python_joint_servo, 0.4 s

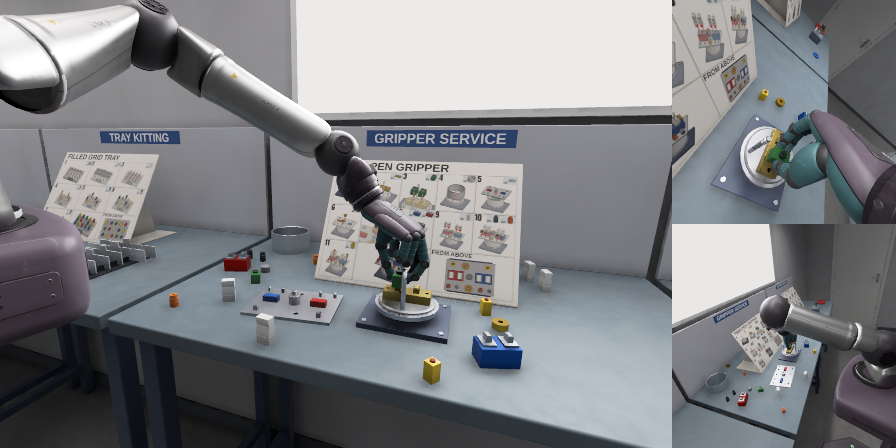R joints -29 68 -58 94 36 27 47, 573 -184 83, 0 0 -100, 25 -97 0, 14, tips 15 32 124, 21 60 126, 7 61 124, -10 43 56, -22 41 51. Torso joints 785. Base. Camera 35 -445 311, 78 58 -23, 60 -80 1
arm.servo_j([-0.509, 1.188, -1.014, 1.643, 0.629, 0.478, 0.818])
arm.gripper.move(0.014)
arm.move_thumb(0.015, 0.032, 0.124)
arm.move_index(0.021, 0.060, 0.126)
arm.move_middle(0.007, 0.061, 0.124)
arm.move_ring(-0.010, 0.043, 0.056)
arm.move_little(-0.022, 0.041, 0.051)
torso.move(0.785)
base.move(0.000, 0.000, 0.000)

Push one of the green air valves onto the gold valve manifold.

arm.servo_j([-0.504, 1.204, -1.002, 1.641, 0.635, 0.467, 0.823])
arm.gripper.move(0.000)
arm.move_thumb(0.020, 0.068, 0.107)
arm.move_index(0.020, 0.040, 0.117)
arm.move_middle(0.005, 0.045, 0.116)
arm.move_little(-0.021, 0.041, 0.052)
